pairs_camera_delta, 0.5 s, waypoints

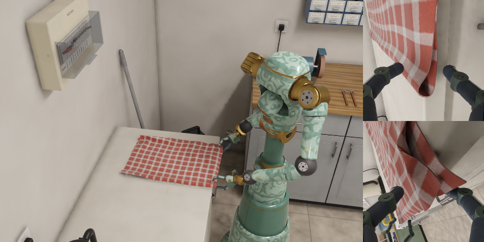R 204 137 1979, -76 64 -8, 42 58 70, 34, tips 0 -22 96, 0 22 97. L 159 287 1769, -81 24 53, 48 80 36, 34, tips 0 22 97, 0 -22 97. Camera 2169, -1 -81 -58

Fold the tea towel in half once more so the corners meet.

R: position x=-10 y=+3 z=-6 grip=+1 thumb thumb_x=+0 thumb_y=+0 thumb_z=+0 index index_x=+0 index_y=+0 index_z=+0 | L: position x=-9 y=-3 z=+2 grip=-1 thumb thumb_x=+0 thumb_y=+0 thumb_z=+0 index index_x=+0 index_y=+0 index_z=+0
